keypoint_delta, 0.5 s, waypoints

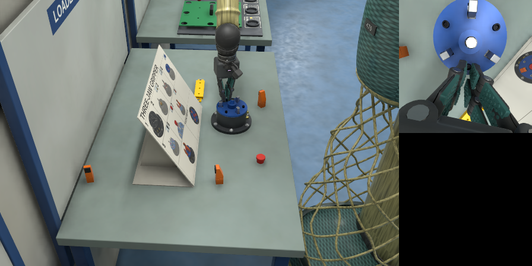R 93 857 1269, 0 100 0, -98 1 -22, 8. Base. Camera 944, 0 63 77, 100 0 0

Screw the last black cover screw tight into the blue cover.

R505500499493501491508501509 B500500500
